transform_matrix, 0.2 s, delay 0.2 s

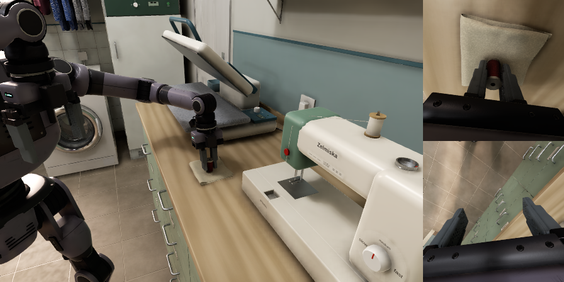R 342 6 282, 0 0 -100, 0 100 0, 94. L 476 405 27, 12 -11 -99, 70 71 0, 24. Camera 794 -276 511, -37 81 -46, 91 41 -1
right matrix: -1.000 0.001 0.000 0.342 0.001 1.000 0.001 0.006 0.000 0.001 -1.000 0.282; gripper: 0.094
left matrix: -0.705 0.699 0.117 0.476 0.690 0.715 -0.113 0.405 -0.163 0.001 -0.987 0.027; gripper: 0.024

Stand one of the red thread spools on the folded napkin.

left matrix: -0.706 0.699 0.116 0.476 0.690 0.715 -0.113 0.405 -0.162 0.001 -0.987 0.027; gripper: 0.052
